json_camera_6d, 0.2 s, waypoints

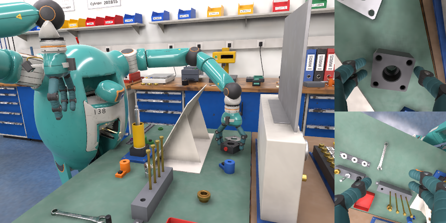R -277 -6 633, 4 96 27, -11 -26 96, 65, tips 0 -42 145, 12 40 147, -12 41 147. L 278 141 1040, 4 96 26, 73 16 -67, 83, tips 0 51 145, 12 -50 147, -12 -49 147. Base. Camera 457, -4 -96 -26
{"right": {"position": [-0.277, -0.006, 0.633], "rotation": [-0.994, 0.065, -0.091, -0.105, -0.260, 0.960], "gripper": 0.065, "thumb": [0.000, -0.042, 0.145], "index": [0.012, 0.040, 0.147], "middle": [-0.012, 0.041, 0.147]}, "left": {"position": [0.278, 0.141, 1.040], "rotation": [0.684, -0.217, 0.696, 0.728, 0.155, -0.667], "gripper": 0.083, "thumb": [0.000, 0.051, 0.145], "index": [0.012, -0.050, 0.147], "middle": [-0.012, -0.049, 0.147]}, "base": [0.000, 0.000, 0.000]}

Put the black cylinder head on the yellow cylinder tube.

{"right": {"position": [-0.277, -0.006, 0.633], "rotation": [-0.994, 0.065, -0.091, -0.105, -0.261, 0.960], "gripper": 0.066, "thumb": [0.000, -0.042, 0.146], "index": [0.012, 0.040, 0.147], "middle": [-0.012, 0.041, 0.147]}, "left": {"position": [0.279, 0.143, 1.039], "rotation": [0.684, -0.217, 0.696, 0.728, 0.154, -0.668], "gripper": 0.084, "thumb": [0.000, 0.051, 0.145], "index": [0.012, -0.050, 0.147], "middle": [-0.012, -0.050, 0.147]}, "base": [0.000, 0.000, 0.000]}
